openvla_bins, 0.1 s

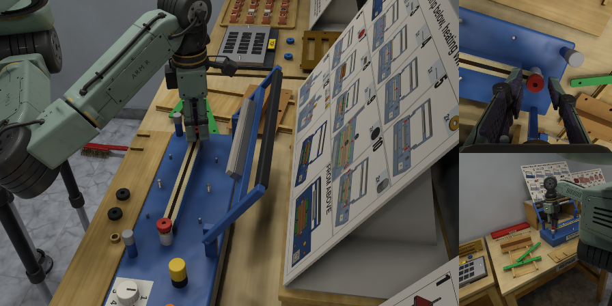R -66 -54 921, 3 76 65, -12 -64 76, 36. Base. Camera 660, -4 -77 -64

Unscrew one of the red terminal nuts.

128 128 128 129 147 144 76 128 128 128
